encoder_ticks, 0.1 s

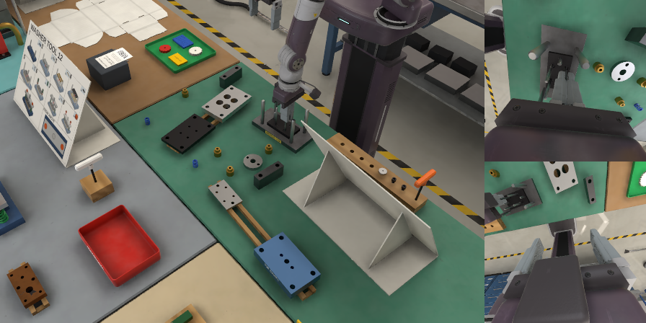R joints -18 12 7 130 0 30 18, 333 -102 1152, 0 0 -100, 0 -100 0, 94. L joints -11 39 41 86 0 15 -73, 420 121 942, 0 0 -100, 99 12 0, 5. Torso joints 877. Base. Camera 1239 919 1974, -42 -53 -74, -78 62 0
1846,2189,2130,3532,2048,2389,2250,94,1926,2487,2515,3022,2049,2215,1221,5,877,0,0,2048

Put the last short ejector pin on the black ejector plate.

1846,2189,2130,3532,2048,2389,2250,94,1928,2487,2515,3021,2050,2217,1218,22,877,0,0,2048
